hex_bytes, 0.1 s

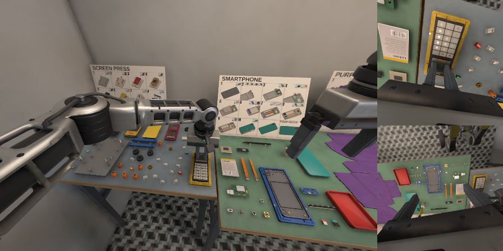R 269 192 171, 0 100 0, -100 0 -3, 110. L 52 405 334, 0 100 0, -99 0 12, 19. Base. Camera 442, 0 60 80, 100 0 0

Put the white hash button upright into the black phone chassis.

8008008008008008000008018547B97FC7E490BD3D800800800
